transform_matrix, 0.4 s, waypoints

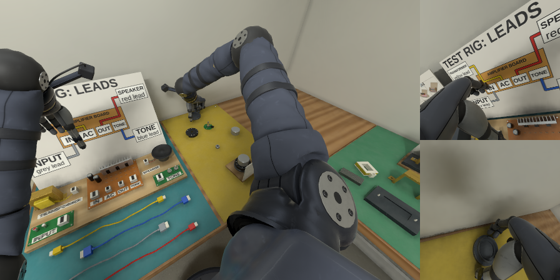R 594 -556 17, 0 0 -100, 35 -94 0, 70, tips 15 4 125, 24 89 126, 6 89 125, -10 40 66, -21 39 59. L 604 -87 189, 0 0 -100, -100 0 0, 96, tips 15 12 123, 21 -106 124, 4 -106 125, -13 -107 122, -28 -104 102. Camera 102 -65 480, 45 -57 -68, -78 -62 0
right matrix: 0.938 0.346 -0.001 0.594 0.346 -0.938 -0.001 -0.556 -0.001 0.000 -1.000 0.017; gripper: 0.070; thumb: 0.015 0.004 0.125; index: 0.024 0.089 0.126; middle: 0.006 0.089 0.125; ring: -0.010 0.040 0.066; little: -0.021 0.039 0.059
left matrix: 0.000 -1.000 -0.001 0.604 -1.000 0.000 0.001 -0.087 -0.001 0.001 -1.000 0.189; gripper: 0.096; thumb: 0.015 0.012 0.123; index: 0.021 -0.106 0.124; middle: 0.004 -0.106 0.125; ring: -0.013 -0.107 0.122; little: -0.028 -0.104 0.102

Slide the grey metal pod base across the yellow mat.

right matrix: 0.938 0.346 0.000 0.595 0.346 -0.938 -0.001 -0.555 -0.001 0.000 -1.000 0.012; index: 0.024 0.089 0.125; little: -0.021 0.039 0.060
left matrix: 0.001 -1.000 -0.001 0.604 -1.000 -0.001 0.001 -0.088 -0.001 0.001 -1.000 0.189
